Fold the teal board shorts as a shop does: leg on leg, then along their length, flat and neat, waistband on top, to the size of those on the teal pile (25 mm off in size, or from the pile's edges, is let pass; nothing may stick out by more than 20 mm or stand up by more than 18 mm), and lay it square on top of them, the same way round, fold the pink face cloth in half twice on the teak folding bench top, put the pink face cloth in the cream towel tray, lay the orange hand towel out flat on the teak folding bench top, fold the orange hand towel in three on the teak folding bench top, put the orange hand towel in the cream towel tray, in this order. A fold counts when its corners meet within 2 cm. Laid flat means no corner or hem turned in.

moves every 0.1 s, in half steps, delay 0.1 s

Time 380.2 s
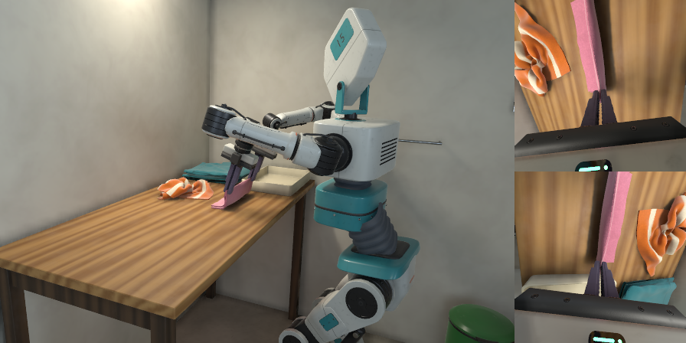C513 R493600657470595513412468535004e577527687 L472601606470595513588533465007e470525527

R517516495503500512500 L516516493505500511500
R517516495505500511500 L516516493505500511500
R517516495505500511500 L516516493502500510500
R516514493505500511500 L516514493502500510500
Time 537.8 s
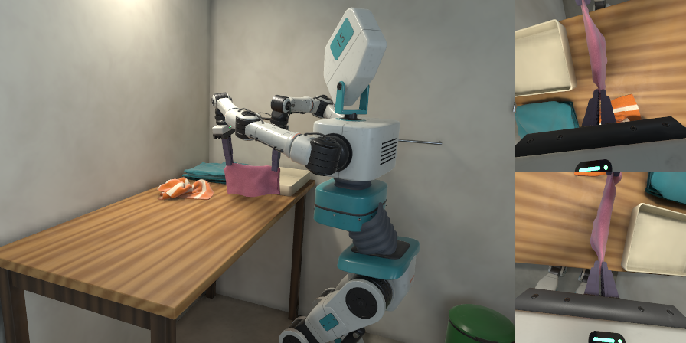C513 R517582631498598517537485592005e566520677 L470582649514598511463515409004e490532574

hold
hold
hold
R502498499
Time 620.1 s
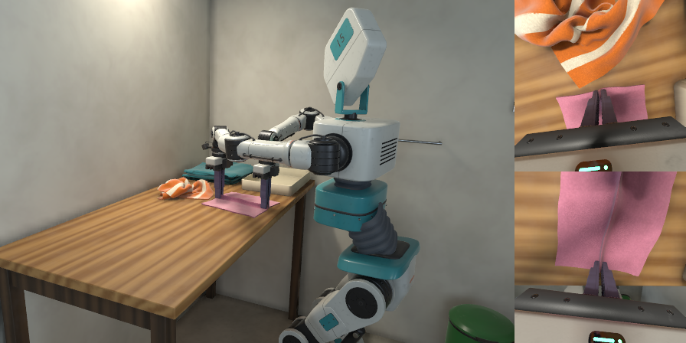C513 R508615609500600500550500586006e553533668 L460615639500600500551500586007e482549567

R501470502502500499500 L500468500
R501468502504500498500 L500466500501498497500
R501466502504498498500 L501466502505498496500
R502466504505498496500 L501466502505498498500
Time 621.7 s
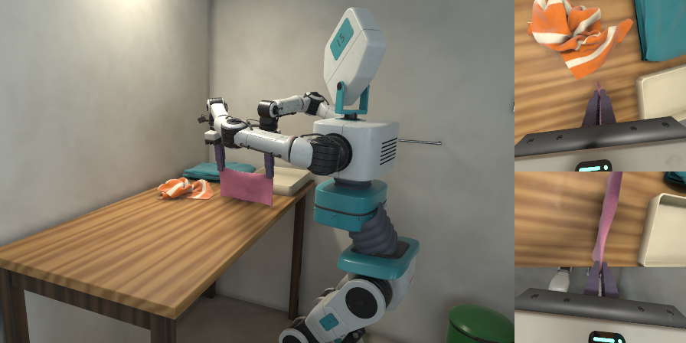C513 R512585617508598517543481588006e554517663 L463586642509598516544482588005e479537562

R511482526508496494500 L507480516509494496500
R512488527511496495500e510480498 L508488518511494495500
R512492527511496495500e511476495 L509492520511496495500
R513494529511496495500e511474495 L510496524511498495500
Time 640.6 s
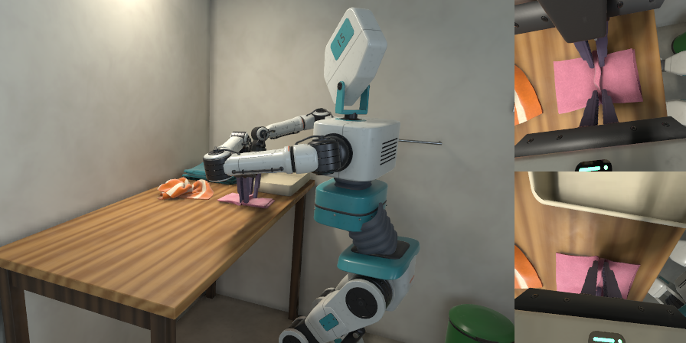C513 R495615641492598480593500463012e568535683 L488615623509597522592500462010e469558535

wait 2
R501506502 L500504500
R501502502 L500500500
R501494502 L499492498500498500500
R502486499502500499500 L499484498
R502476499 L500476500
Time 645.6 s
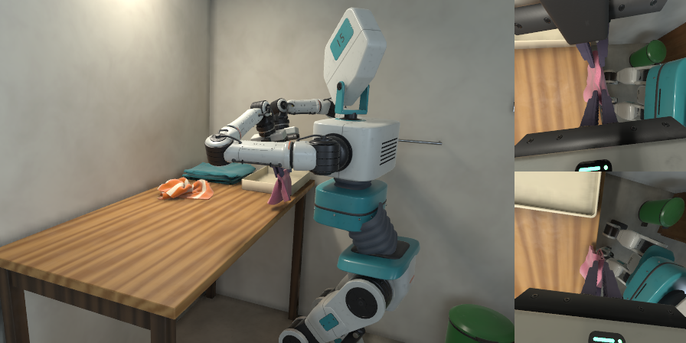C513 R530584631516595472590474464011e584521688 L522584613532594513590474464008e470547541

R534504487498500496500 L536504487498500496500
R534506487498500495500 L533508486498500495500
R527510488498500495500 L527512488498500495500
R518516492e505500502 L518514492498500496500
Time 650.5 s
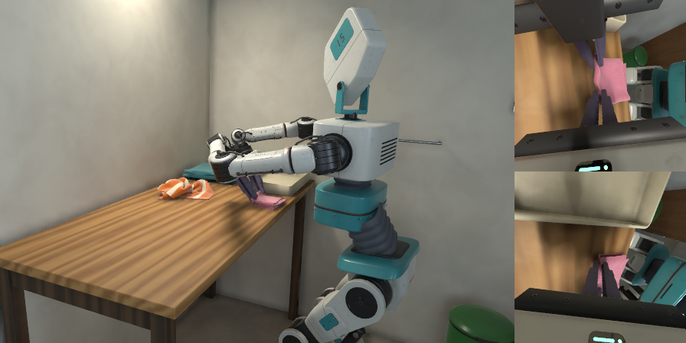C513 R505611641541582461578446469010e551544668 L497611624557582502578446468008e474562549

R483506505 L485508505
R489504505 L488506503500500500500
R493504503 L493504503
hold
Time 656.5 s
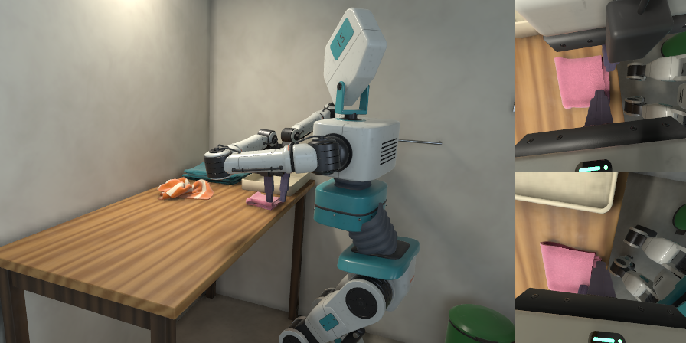C513 R526614628493598484593501462000e583528690 L513611617509597522593499462000e470557537

hold
hold
R500504500
R500506500
R500506500
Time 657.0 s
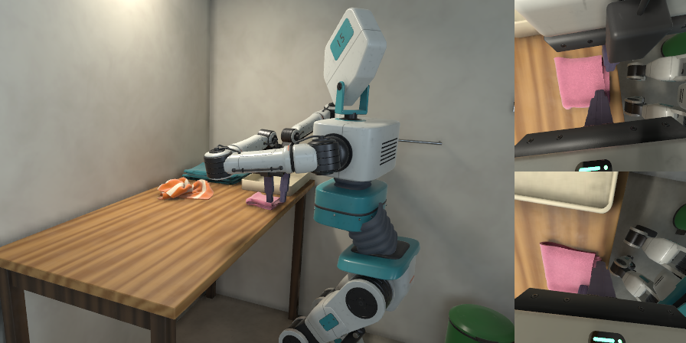C513 R526615628493598484593501462000e583528690 L513611617509597522593499462000e470557537

hold
R500504500 L499500498
L499500494
L501500493
L501500493
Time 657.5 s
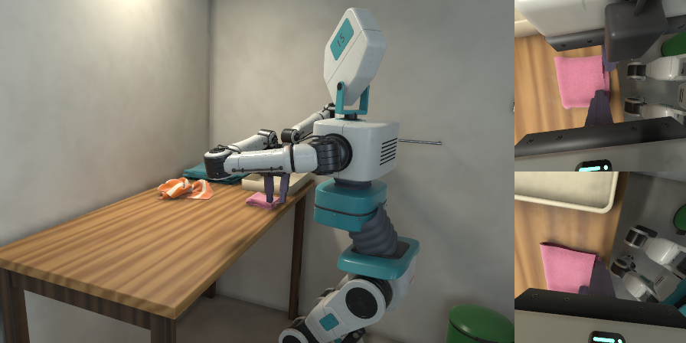C513 R526615628493598484593501462000e583528690 L513611616509597522593500462000e470557537

L499500494
L499500494
L499500494
L499500492
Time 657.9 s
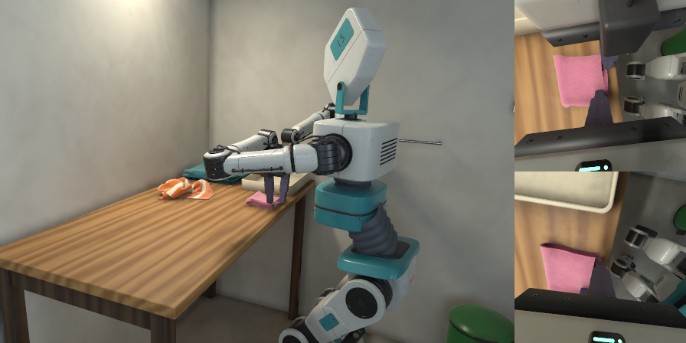C513 R526615628493598484593501462000e583528690 L513611615509597522593500462000e469557536

L499500492
L499500494
hold
hold
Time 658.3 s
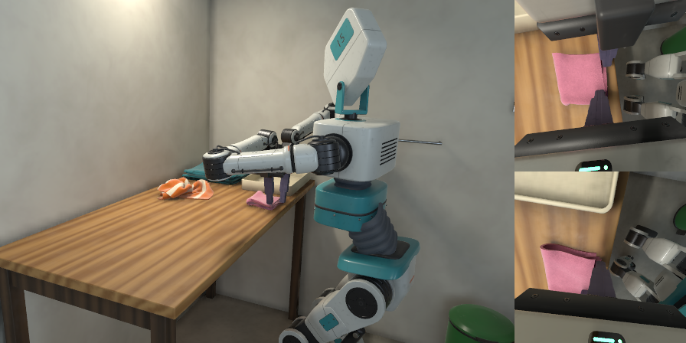C513 R526615628493598484593501462000e583528690 L513611613509597522593500462000e469557534

hold
L499502498
L498500496
L498496496
L499490498
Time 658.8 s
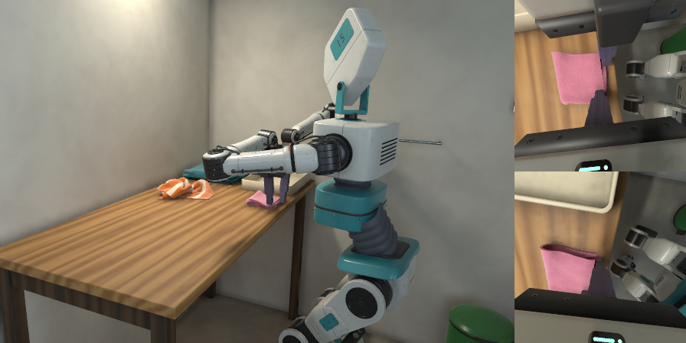C513 R526615628493598484593501462000e583528690 L513611612509597522593499462000e469558534

L499486498
L500484500
L500482500
L499478498
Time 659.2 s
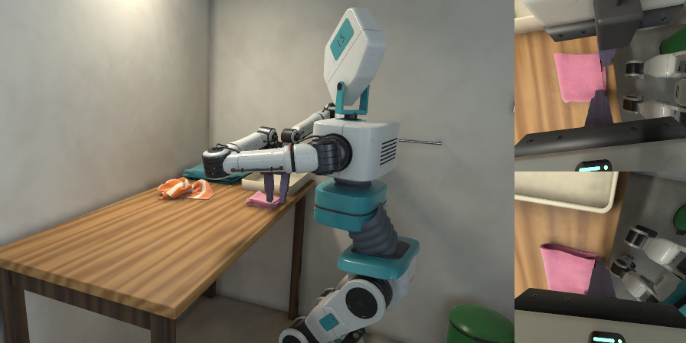C513 R526615628493598484593501462000e583528690 L513608612509597522593500462000e469556534

R502498499 L498474495
R502492499 L497474493
R502486499 L495478493
R502482499e503484497 L497484493
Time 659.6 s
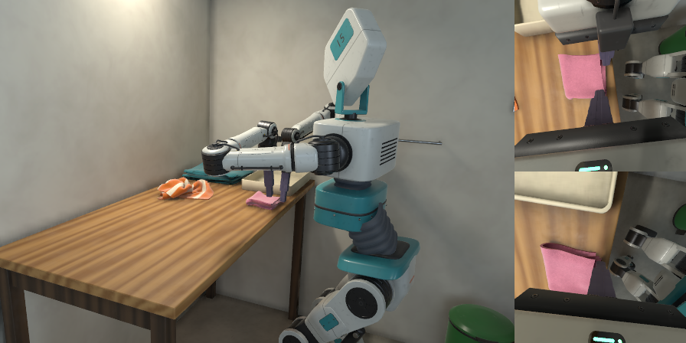C513 R526614628493598484593501462000e583528690 L512603611509597522593500462000e468553533

R503478497 L498492495
R501476493
R500474491
R500474489
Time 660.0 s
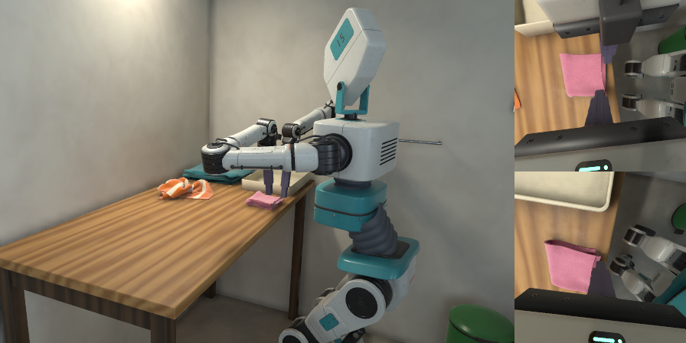C513 R527609627493598484593501462000e584525689 L512601610509597522593500462000e468552532

R498478490
R496486491
R496492495
hold
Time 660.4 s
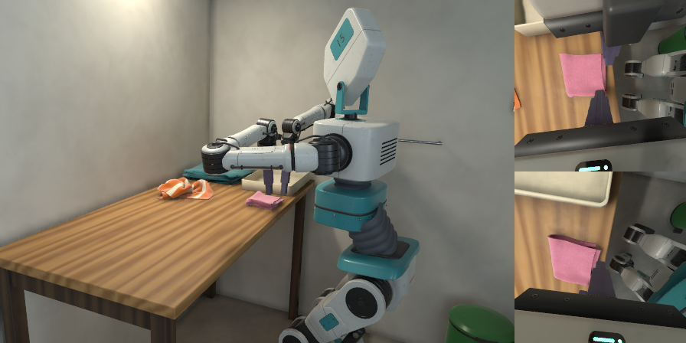C513 R526605625493598484593501462000e583522688 L512601610509597522593499462000e468552532

hold
hold
R498500501501500497500 L498498496
R495498504501500497510 L496498491
R490494507501498497508 L491498484
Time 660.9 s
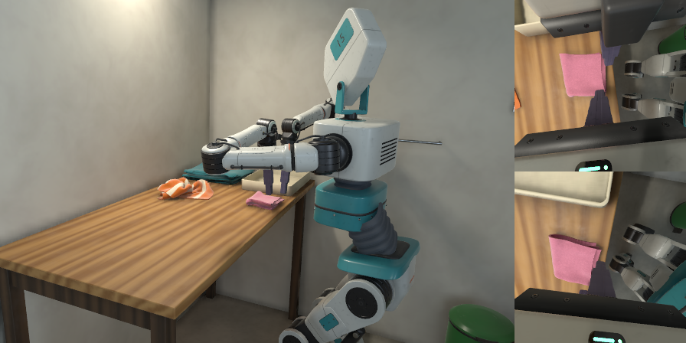C513 R526604625494599484593500462000e582522688 L512601610509597522593499462000e468552532

R485492511501500497512 L488496477500500500510
R480490513501500497500 L483494470501500502507e496492460
R477490517503500497519 L479494466501500502508e496490456
R475492517505500496500 L476496465
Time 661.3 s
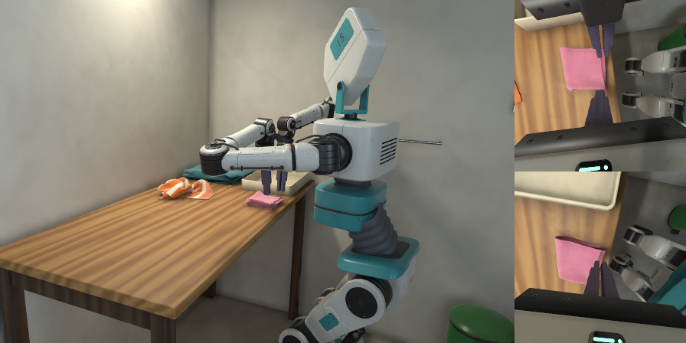C513 R523603628496599485593498463010e581521687 L509600605509597522593500462001e467551526

R472494516502500495516 L473494464499500498503
R471492515502500495500 L473492464
R473496512503500497516 L473494464500500500507
R470498511503500497500 L472494466
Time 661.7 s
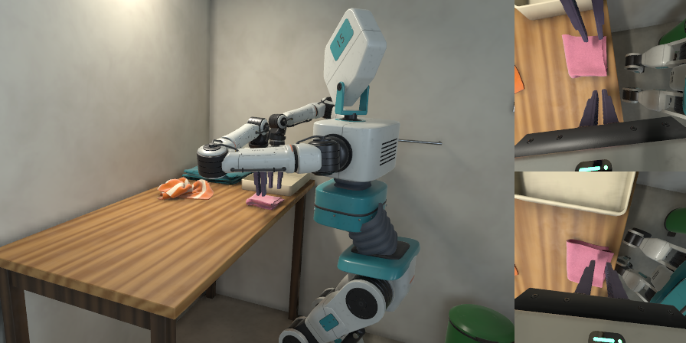C513 R518601631499599487593496463025e576522685 L504599598509597523593500462010e467551515

R469500514503500497503 L472496466498500501505
R466504513503500497500 L470496465496500502500
R464506512503500497504 L468494466495500502504
R461506510503500497500 L464494468
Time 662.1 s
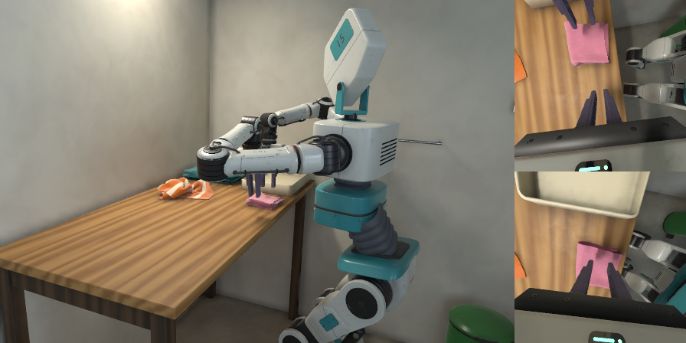C513 R511601634502599488593493463035e571523681 L498597590509597522593500462017e469550505

R462508512503500497503 L462494468496500502505
R465512511501500497500 L463494470495500502500
R471512508501500497503 L464494472495500502504
R478514505503500497500 L468498471
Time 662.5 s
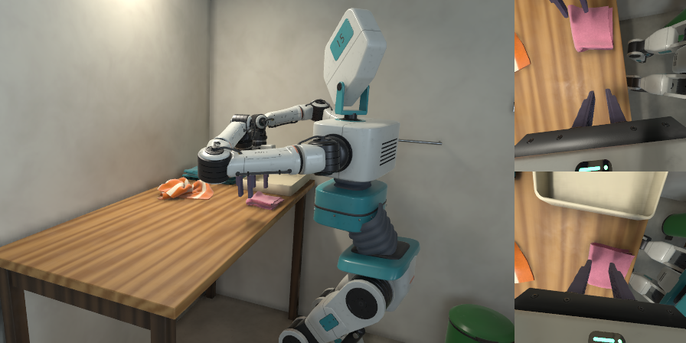C513 R503602636506599490592491463042e564525677 L490596583507598519593500462026e470549498

R486518502 L470498472496500502500
R492524501502500499500 L473500473495500502500
R496530502 L476500475495500502500
R499534498 L480500480
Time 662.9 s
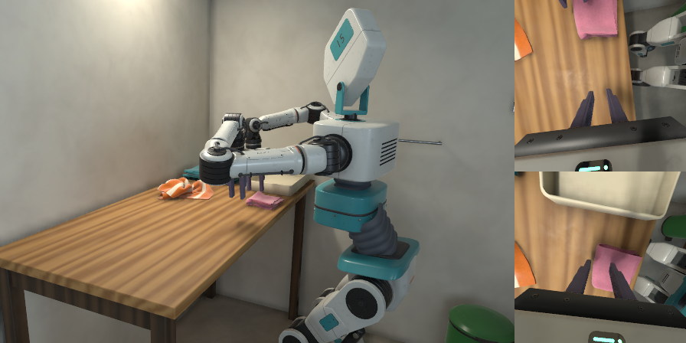C513 R498607637508599491592489463045e560528674 L482595576506599516593500462030e472549493

R499532498 L485500485496500502500
R500524500 L492500491
R500516500 L495500493
R500508500
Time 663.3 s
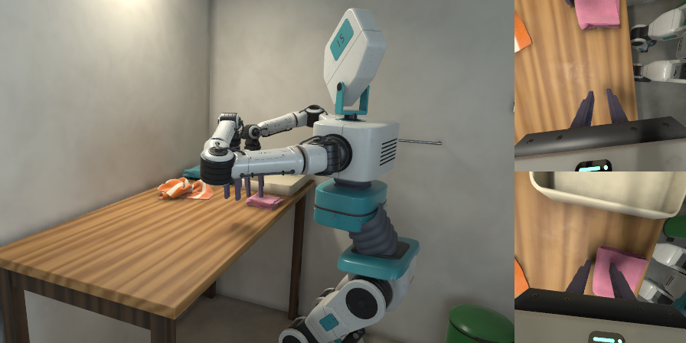C513 R498614637508599491592489463045e559531674 L478595572505599513593500462030e473549491

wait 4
R500504500
hold
R500502500500500500496
hold
R500504500
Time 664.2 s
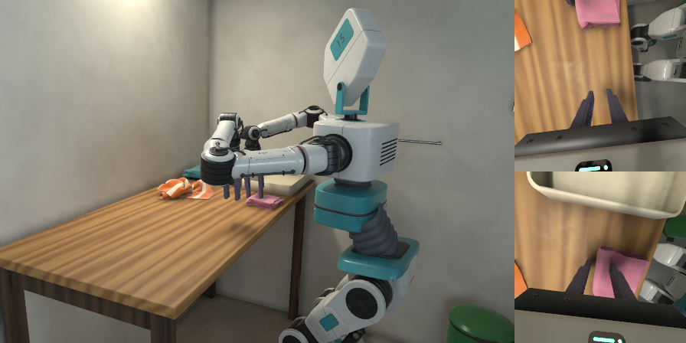C513 R498614637509599491592489463045e559531674 L478595572505599513593500462030e473549490

hold
hold
hold
R500504500501500502495
R502504499
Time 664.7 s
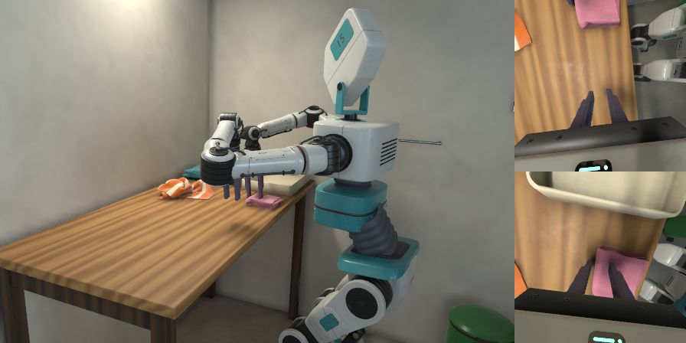C513 R498614637509599491592489463041e559531674 L478595572505599513593500462030e473549490

R504504498500500500495
R504504498
R502504499500500500494
R504504500
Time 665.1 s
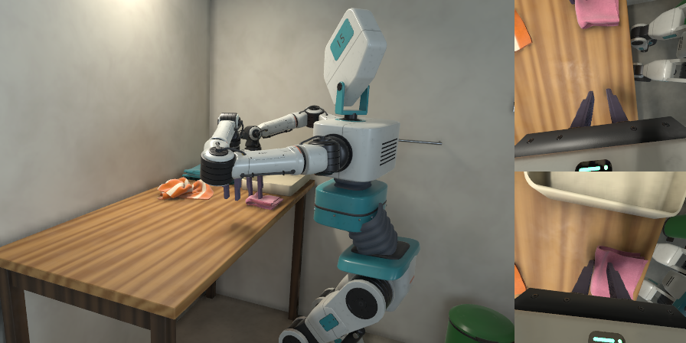C513 R499614637509599491592489463031e559531674 L478595572505599513593500462030e473549490

R504504500501500502496
R504504500
R504504500500500500494
R505504498
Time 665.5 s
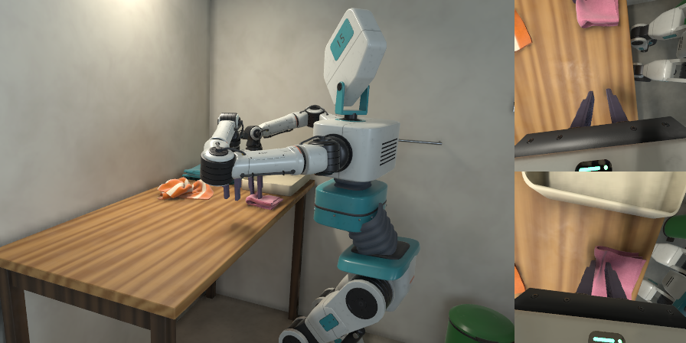C513 R499614636508599491592489463022e560531675 L478595572505599513593500462030e473549490

R504504498500500500494
R504504500
R506504499500500500493
R506504499500500500493
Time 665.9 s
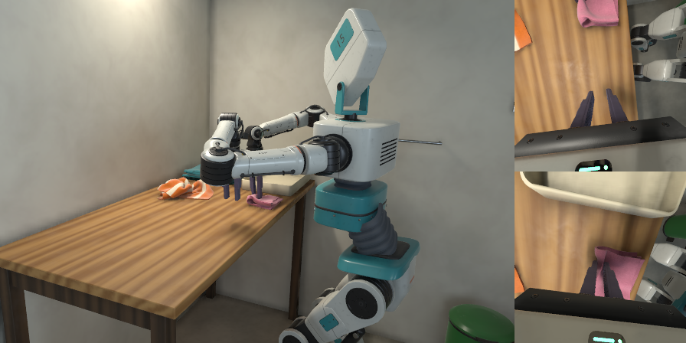C513 R500614636508599491592489463015e560531675 L478595572505599513593500462030e473549490

R506506499500500500494
R507506497499500498494
R507504497499500498495
R505504498500500500495
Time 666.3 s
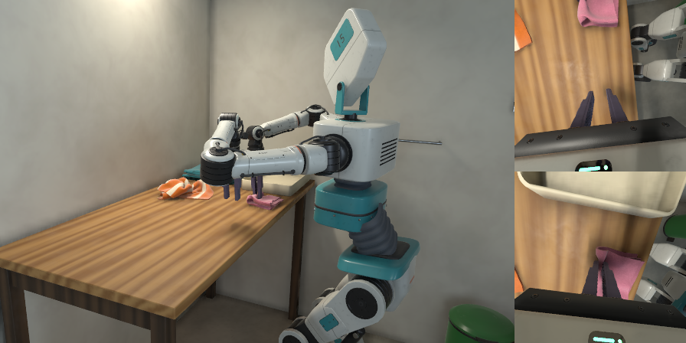C513 R501614636508599491592490463010e561530676 L478595572505599513593500462030e473549490

R504506500500500500495
hold
hold
hold
R502504499498500496500
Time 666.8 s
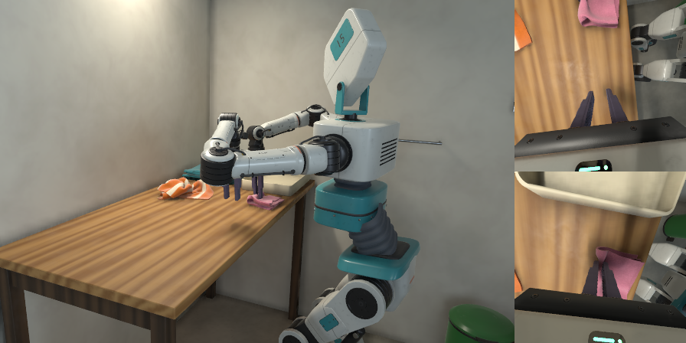C513 R502614636508599491592489463010e561530676 L478595572505599513593500462030e473549490

R502502499499500494500
R501502502498500490500
R499500503494500485500
R495498502491500480500
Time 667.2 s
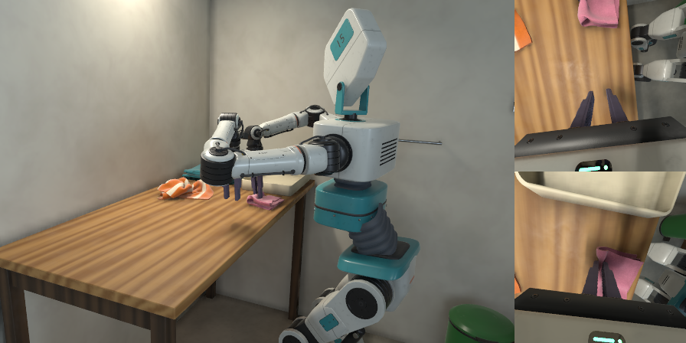C513 R501614636511599491592487463009e559531675 L478595572505599513593500462030e473549490

R495498502492500477500
R493498503492500477500
R491498504490500476500
R490500502490500478500
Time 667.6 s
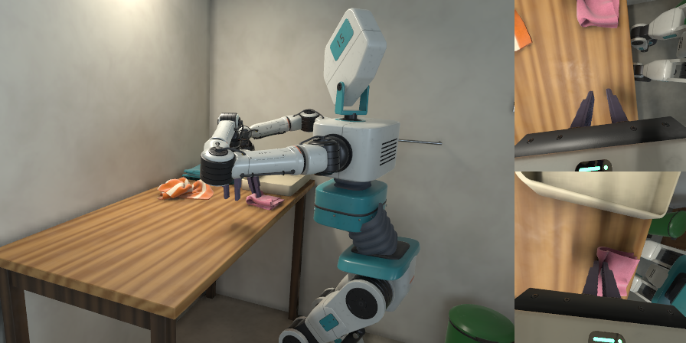C513 R500613636528595484588468464009e552536668 L478595572505599513593500462030e473549491

R490502502494500481500
R489502505495500485500
R489504505495500489500
R493504503497500493500
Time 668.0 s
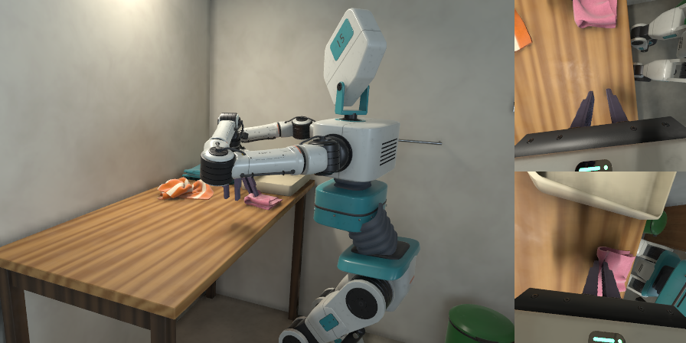C513 R498613637540589478582454467009e544543657 L478595572505599513593501462030e473549491

R496502502
R498502501
hold
hold
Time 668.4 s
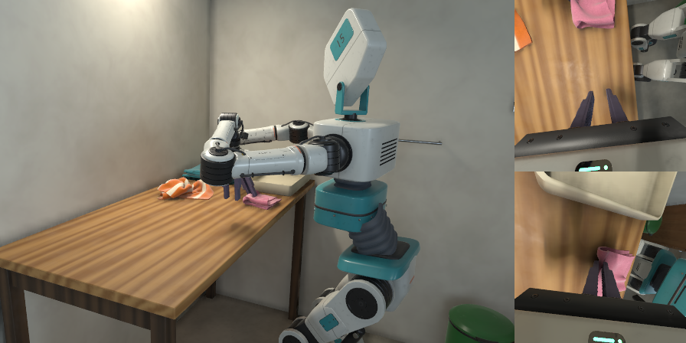C513 R497614638544587476580450468009e541546651 L478595572505599513593500462030e473549491

R504498498499500498512
R507494497499500498523
R511494495
R511494495500500500500
hold
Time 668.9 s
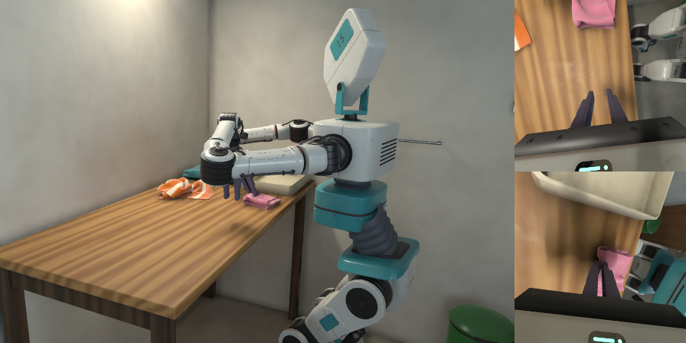C513 R498613637545586476580450468017e542544653 L478595572505599513593500462030e473549490

hold
R491498504502500505500
R480494509505500511500
R476488510506500513500
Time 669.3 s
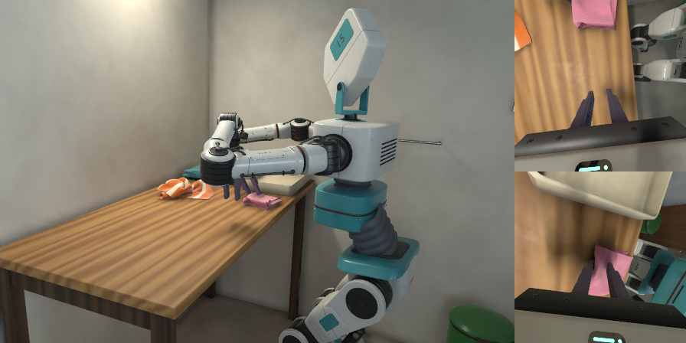C513 R498612637543587477581451467032e543543655 L478595572505599513593500462030e473549490

R476482510507500516503
R478474510509500520500
R484468509510500524506 L500500500
R496472506509500526500
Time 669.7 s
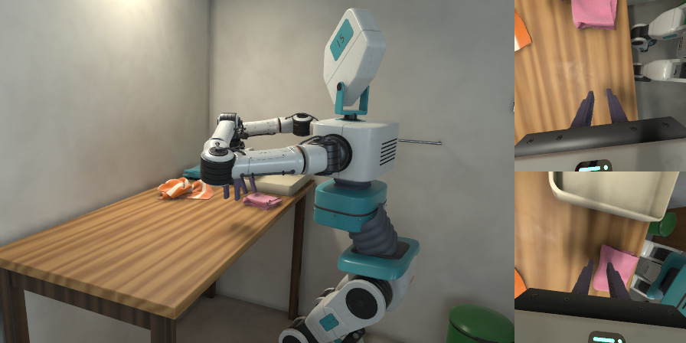C513 R493608639532593482586464465032e546537659 L478595572505599513593500462030e473549490

R509478505509500526500
R510488502505500517500
hold
hold
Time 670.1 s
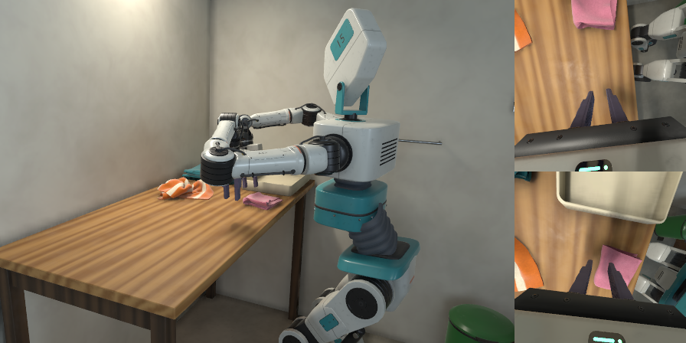C513 R493603640514598489591483463038e555529669 L478595572505599513593500462030e473549490

R500500500
hold
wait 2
R503500501500502500503
R506500499503502501511
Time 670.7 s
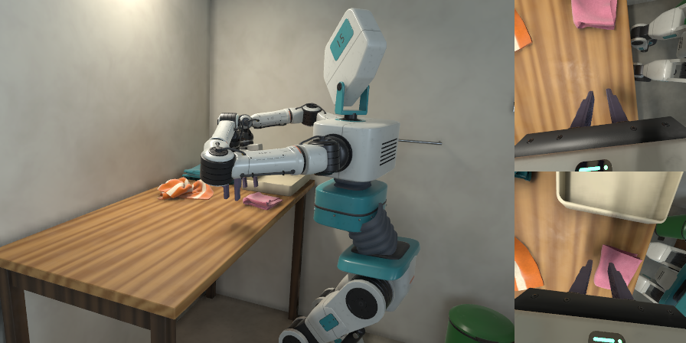C513 R493603640515598489591482463038e555529669 L478595572505599513593500462030e473549490

R513500499503504503500
R516500497503508503517
R521502498503510503500
R526504495504510505512
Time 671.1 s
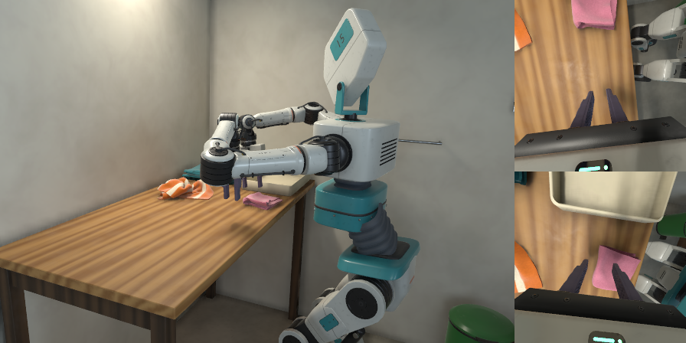C513 R496603640513599490590485460060e557527671 L478595572505599513593500462030e473549490

R528502494505512507500
R528502494506512504512
R527504497506512504500
R527504497504512505509
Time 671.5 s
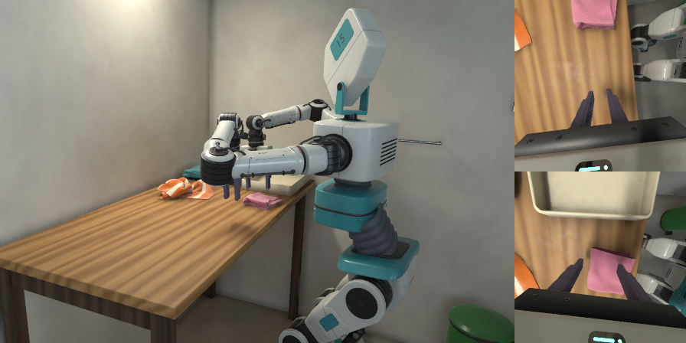C513 R501604639508599493587489452082e563524676 L478595572505599513593500462030e473549490

R528504494504512505500
R528506494504512505506
R530510494504512505500
R531512495503512503506e516484506
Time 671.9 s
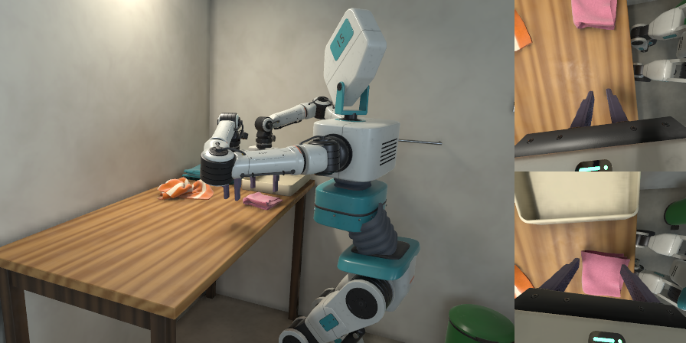C513 R508605638503600497582496443099e568521679 L478595572505599513593500462030e473549490

R524514494503512503500e510488502
R514518496503510503500
R506522499
R503524501
